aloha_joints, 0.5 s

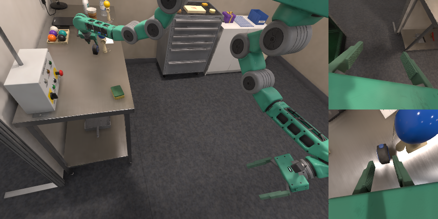R joints 80 23 26 39 -1 -90 96, 0 -879 97, -41 -29 -86, -57 82 0, 46. L joints 57 -51 95 50 101 -133 122, 337 419 234, 52 -60 -60, -81 -57 -13, 104. Torso joints 506. Base. Camera 736 189 831, -58 -29 -76, -57 81 12
[0.999, -0.892, 1.653, 0.868, 1.768, -2.321, 2.136, 1.00, 1.398, 0.393, 0.453, 0.683, -0.026, -1.576, 1.680, 0.45, 0.506, 0.000, 0.000, 0.000]

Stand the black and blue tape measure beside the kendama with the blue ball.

[1.000, -0.892, 1.653, 0.868, 1.769, -2.322, 2.136, 1.00, 1.329, 0.247, 0.652, 0.832, 0.106, -1.866, 1.776, 0.90, 0.506, 0.000, 0.000, 0.000]
